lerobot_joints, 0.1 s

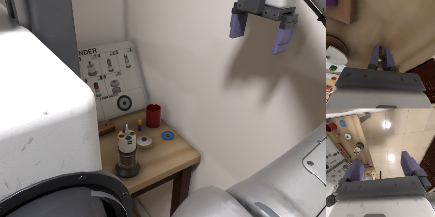R joints 98 6 -70 77 -87 112 -107, 527 39 508, 0 0 -100, 0 -100 0, 94. L joints 19 87 -77 126 44 -49 73, 206 427 48, 0 1 -100, 27 -96 -1, 13. Torso joints 580. Base. Camera 29 -279 692, 53 65 -55, 79 -61 5
{"right_j1.pos": 97.7, "right_j2.pos": 5.6, "right_j3.pos": -70.1, "right_j4.pos": 77.1, "right_j5.pos": -86.8, "right_j6.pos": 111.7, "right_j7.pos": -106.5, "right_grip.pos": 100, "left_j1.pos": 18.6, "left_j2.pos": 87.0, "left_j3.pos": -77.3, "left_j4.pos": 126.0, "left_j5.pos": 43.5, "left_j6.pos": -48.9, "left_j7.pos": 73.0, "left_grip.pos": 14, "t1.pos": 580.1, "forward.pos": 0.0, "left.pos": 0.0, "turn_left.pos": 0.0}

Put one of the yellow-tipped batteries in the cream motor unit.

{"right_j1.pos": 97.7, "right_j2.pos": 5.5, "right_j3.pos": -70.1, "right_j4.pos": 77.1, "right_j5.pos": -86.8, "right_j6.pos": 111.7, "right_j7.pos": -106.5, "right_grip.pos": 100, "left_j1.pos": 19.0, "left_j2.pos": 87.5, "left_j3.pos": -76.9, "left_j4.pos": 126.8, "left_j5.pos": 44.3, "left_j6.pos": -49.5, "left_j7.pos": 72.2, "left_grip.pos": 0, "t1.pos": 580.3, "forward.pos": -0.1, "left.pos": 0.0, "turn_left.pos": 0.0}
